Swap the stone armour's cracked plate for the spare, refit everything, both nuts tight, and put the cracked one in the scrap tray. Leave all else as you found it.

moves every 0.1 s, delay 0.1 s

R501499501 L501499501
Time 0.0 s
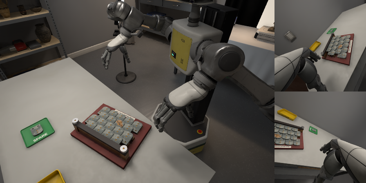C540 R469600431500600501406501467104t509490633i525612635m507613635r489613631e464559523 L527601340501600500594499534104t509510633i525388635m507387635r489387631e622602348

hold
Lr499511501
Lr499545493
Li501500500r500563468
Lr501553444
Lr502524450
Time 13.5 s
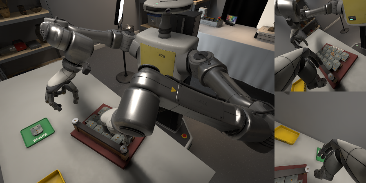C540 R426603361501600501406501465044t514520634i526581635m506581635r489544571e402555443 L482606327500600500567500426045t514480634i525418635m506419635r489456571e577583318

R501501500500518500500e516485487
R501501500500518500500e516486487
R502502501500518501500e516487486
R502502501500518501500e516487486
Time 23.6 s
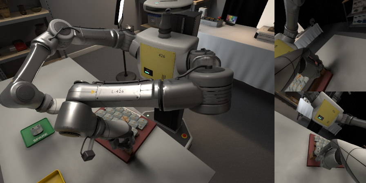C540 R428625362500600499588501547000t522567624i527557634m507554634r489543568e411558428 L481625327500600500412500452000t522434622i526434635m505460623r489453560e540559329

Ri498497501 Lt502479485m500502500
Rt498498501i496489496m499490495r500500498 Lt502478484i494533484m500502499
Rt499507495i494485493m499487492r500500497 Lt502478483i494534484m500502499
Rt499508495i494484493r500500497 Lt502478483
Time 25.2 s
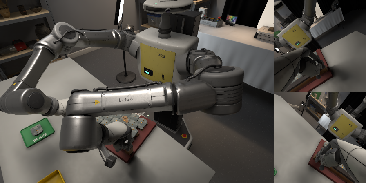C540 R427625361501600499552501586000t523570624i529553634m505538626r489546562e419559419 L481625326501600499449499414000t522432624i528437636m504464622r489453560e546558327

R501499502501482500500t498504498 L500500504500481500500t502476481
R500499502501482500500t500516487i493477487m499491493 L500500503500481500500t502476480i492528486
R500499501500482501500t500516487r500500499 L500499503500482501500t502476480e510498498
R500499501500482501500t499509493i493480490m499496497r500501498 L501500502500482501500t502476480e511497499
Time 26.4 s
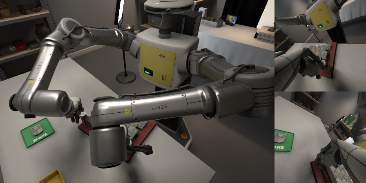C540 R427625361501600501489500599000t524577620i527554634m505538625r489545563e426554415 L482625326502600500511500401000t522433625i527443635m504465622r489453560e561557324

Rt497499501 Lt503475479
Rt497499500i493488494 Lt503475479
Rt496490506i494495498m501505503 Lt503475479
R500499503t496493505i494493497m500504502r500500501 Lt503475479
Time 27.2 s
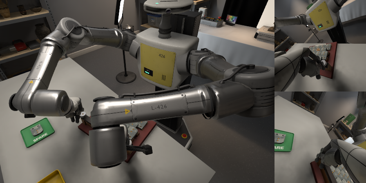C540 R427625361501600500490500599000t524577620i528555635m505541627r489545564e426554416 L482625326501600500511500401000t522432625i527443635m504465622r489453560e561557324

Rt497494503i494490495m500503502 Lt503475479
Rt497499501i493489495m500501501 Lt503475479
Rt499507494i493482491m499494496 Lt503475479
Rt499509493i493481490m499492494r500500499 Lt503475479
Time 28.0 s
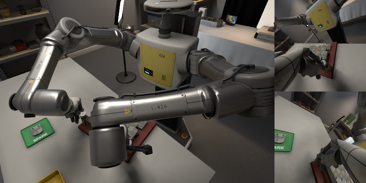C540 R427625361501600500490500599000t524577620i527554634m506540626r489545562e426554416 L482625326501600500512500401000t522432625i527443635m504465622r489453560e561557324

Rt499508494i493481491m499496497 Lt503475479
Rt498505496i493483491m499497498r500501500 Lt503475479
Rt496492506i495490496m501506504 Lt503475479
Rt496491506i495491496r500500501 Lt503475479
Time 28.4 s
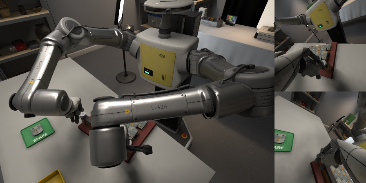C540 R427625361501600500490500599000t524577620i527553634m505537625r489546562e426554416 L482625326501600500512500401000t522432625i527443635m504465622r489453560e561557324

Rt496489506i496493497m501507504r500499502 Lt503475479
Rt495483509i496495498m501507504r500499502 Lt503475479
Rt496487508i496493498m500504503r500499502 Lt503475479
Rt498505497i493484492m499492495r500500501 Lt503475479
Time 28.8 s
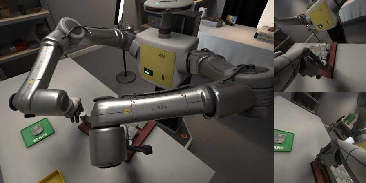C540 R427625361501600500490500599000t524576620i528553634m506546631r489545564e426554416 L482625326501600500512500401000t522432625i527443635m504465622r489453560e561557324

Rt498503498i493484492m499491494r500500499 Lt503475479
Rt496494504i494489495m500498498 Lt503475479
Rt496493505m500504503r500500499 Lt503475479
Rt496494504 Lt503475479
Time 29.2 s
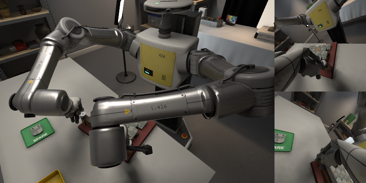C540 R427625361501600500490500599000t524576620i527554634m505540627r489545564e426554416 L482625326501600500512500401000t522432625i527443635m504465622r489453560e561557324

Rt496494504m500502501 Lt503475479
Rt498502498i493484492m500496496 Lt503475479
Rt498505496i493483491m500494495 Lt503475479
Rt499508494i492482491m499494496r500501499 Lt503475479
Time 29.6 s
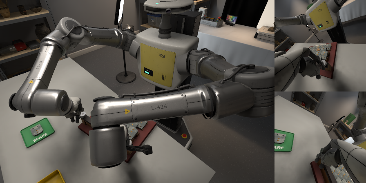C540 R427625361501600500490500599000t524576620i528552634m505540627r489545564e426554416 L482625326501600500512500401000t522432625i527443635m504465622r489453560e561557324

Rt499511491i492482490m499495497r500501498 Lt503475479
Rt498505497i493485493m500500501 Lt503475479
Rt497498502i494489495m501505504 Lt503475479
Rt497496503i495490496m501507505r500500501 Lt503475479
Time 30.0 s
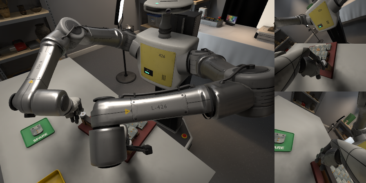C540 R427625361501600500490500599000t524576620i528552634m505536625r489546562e426554416 L482625326501600500512500401000t522432625i527443635m504465622r489453560e561557324

Rt496493504i495491496m500506504 Lt503475479
Rt497500500i494486493m500499499 Lt503475479
Rt496492505i495491496m500502501r500499501 Lt503475479
Rt498501500i494487494m500497498 Lt503475479
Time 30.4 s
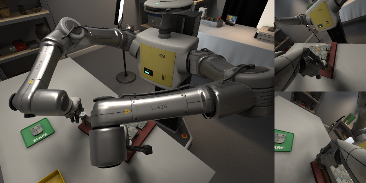C540 R427625361501600500490500599000t524576620i528552634m505541628r489546563e426554416 L482625326501600500512500401000t522432625i527443635m504465622r489453560e561557324

Rt498505496i493485493m499496497 Lt503475479
Rt498504497i493486493r500501499 Lt503475479
Rt497496503i494492496m500503502 Lt503475479
Rt497495503i495490495r500501500 Lt503475479
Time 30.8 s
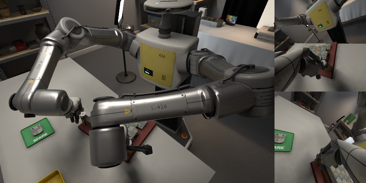C540 R427625361501600500490500599000t524576620i527553634m505538626r489545563e426554416 L482625326501600500512500401000t522432625i527443635m504465622r489453560e561557324

Rt497498501i494488494m500502501r500499501 Lt503475479
Rt499507495i493483492m499495496r500499500 Lt503475479
Rt499511492i492481490m499492494r500500499 Lt503475479
Rt498502499i494485493m500498499 Lt503475479
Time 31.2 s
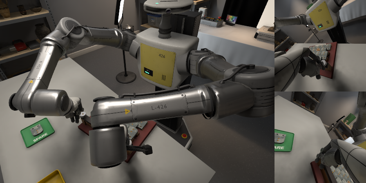C540 R427625361501600500490500599000t524577620i527553634m505539626r489545563e426554416 L482625326501600500512500401000t522432625i527443635m504465622r489453560e561557324

Rt496491505i495491496m501507505 Lt503475479
Rt496492505r500500501 Lt503475479
Rt497496503i495489495m500503502 Lt503475479
Rt498505497i493484492m499495496 Lt503475479
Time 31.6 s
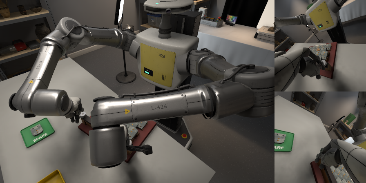C540 R427625361501600500490500599000t524576620i527553634m506543629r489546563e426554416 L482625326501600500512500401000t522432625i527443635m504465622r489453560e561557324

Rt497499501i494488494m500497498 Lt503475479
Rt496487508i496495498m501504503 Lt503475479
Rt497495503i495490496m500502502r500499501 Lt503475479
Rt497500500i494487494m500498499 Lt503475479
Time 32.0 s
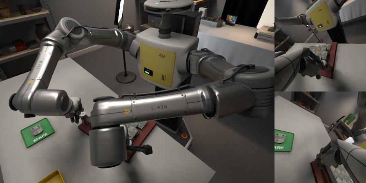C540 R427625361501600500490500599000t524576620i528553634m505543629r489545563e426554416 L482625326501600500512500401000t522432625i527443635m504465622r489453560e561557324

Rt497499501i494488494m500497497 Lt503475479
Rt498505496i493485492m500495496r500501499 Lt503475479
Rt498503498i493487494m499498499 Lt503475479
R500494502t498504497i493485493m499498499 L499495504t503475479
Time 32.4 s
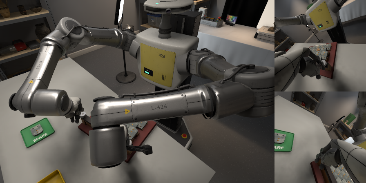C540 R427625361501600500490500599000t524577620i527553634m505539626r489545564e426554416 L482625326501600500512500401000t522432625i527443635m504465622r489453560e561557324

R500487503t497498501i495487494m500502502r500500499 L499489505t503475479
R500482502t496487508i496493497m501508505r500499500 L499483504t503475479
R500482501t495486509i495497499m501509506r500499501 L500482502t503475480m500501501
R500487501t495482510i496499500m501510505r500499503 L500487500t501484487i493522489m501495503r500501502
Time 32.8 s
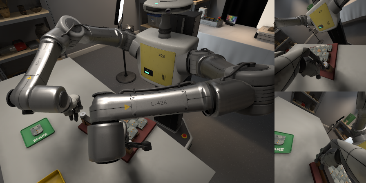C540 R427620361501600500489500599000t524575621i528552634m506543629r489545563e427551417 L481620327501600500511499401000t522432624i528441635m504465622r489453560e561555325

R500494501t494477512i497500500m501508504r500499505 L499493500t498501501i495513495m502488508r500502506
R499497502t493467514i497504501m501511504r500499506e504499497 L499496501t495523509i498501500m502477512r500502507
R499497502t493462514i498508501m501513503r500499505e504499497 L500497502t494530509i499495500m502476510r500501506
R503498507t492459514i498512501m500514502r500500503 L503498505t494532509i498492500m502478506r500501506
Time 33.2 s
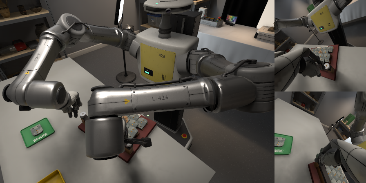C540 R427618361501600500490500599000t524576620i528554635m507555635r489544569e428549417 L481617326501600500511500401000t521436626i528441636m506449632r489456566e561555325

R508500512t492458514i498516501m500513500 L505500508t494532508i499489500m500484502
R510502515t491457516i499519503m500512500 L506501510t495529506i500487500m500488500
R509502515t490450517i501522504m500511500 L507501511t497515501i499488500m499489500r500500501
R509503515i501524504m500508500 L507501512
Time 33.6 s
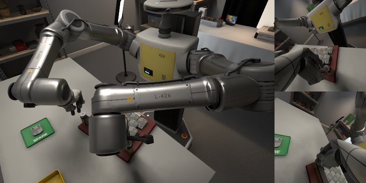C540 R430618365501600500489500599000t524575617i526551631m507572635r489544571e426547420 L483618329501600500511499401026t515470634i527429635m507428635r489456571e564554325

R509502515i501525505m500505500 L507501511t499505500m500496500
R507501511 L505500508i500499500
Rt490451518
hold
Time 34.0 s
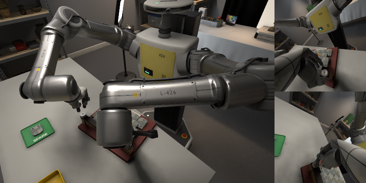C540 R433619369501600500489501599000t524575616i526550629m507578635r489544571e424545422 L486618332501600499511499401038t514476634i525422635m507422635r489456571e567554325

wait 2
Rt490450519 L500499502
hold
L499499502
Rt490452518
